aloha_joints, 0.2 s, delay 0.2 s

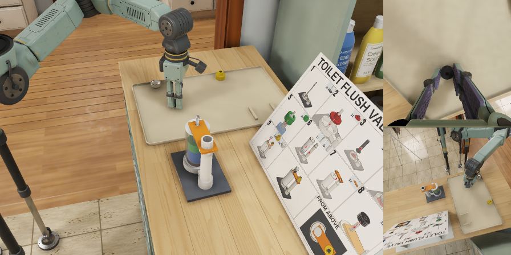R joints -48 108 84 104 71 92 -27, 703 -55 885, -1 0 -100, -50 -87 0, 27. Torso joints 578. Base. Camera 513 -931 1565, 19 72 -66, 97 -25 1
[-0.832, 1.882, 1.463, 1.810, 1.240, 1.604, -0.478, 0.23, 0.578, 0.000, 0.000, 0.000]

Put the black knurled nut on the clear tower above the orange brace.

[-0.775, 1.952, 1.404, 1.739, 1.149, 1.651, -0.707, 0.18, 0.579, 0.000, 0.000, 0.000]
